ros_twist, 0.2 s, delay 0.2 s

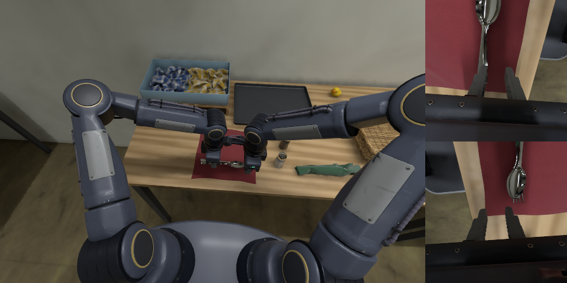R 380 -95 84, 0 0 -100, 100 -1 0, 28. L 403 31 65, 0 0 -100, -100 2 0, 28. Base. Head 5 55. Camera 45 6 713, 57 5 -82, 9 -100 0

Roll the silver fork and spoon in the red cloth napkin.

right_twist: {linear: {x: -0.005, y: 0.019, z: -0.049}, angular: {x: 0.00, y: 0.01, z: 0.00}}
right_gripper: {position: 0.028}
left_twist: {linear: {x: -0.034, y: 0.025, z: -0.028}, angular: {x: 0.00, y: 0.00, z: 0.00}}
left_gripper: {position: 0.028}
cmd_vel: {linear: {x: 0.000, y: 0.000}, angular: {z: 0.00}}
head: {pan: 0.00, tilt: 0.00}
